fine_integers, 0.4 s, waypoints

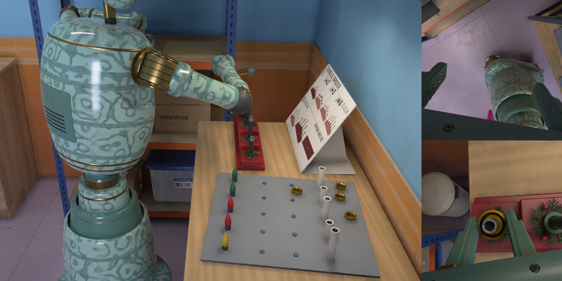R 601 -175 94, 39 -31 -87, -62 -78 0, 35. L 399 262 183, 0 0 -100, 0 -100 0, 110. Base. Camera -768 -1257 849, 65 60 -47, 69 -72 1
60127,-17484,9352,27192,-9437,7272,3505,39856,26171,18310,-31415,-2,15,11000,0,0,0

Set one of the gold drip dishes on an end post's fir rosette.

60161,-17542,7290,27205,-9424,7301,2914,39821,26165,18326,-31414,-1,7,11000,19,-21,7
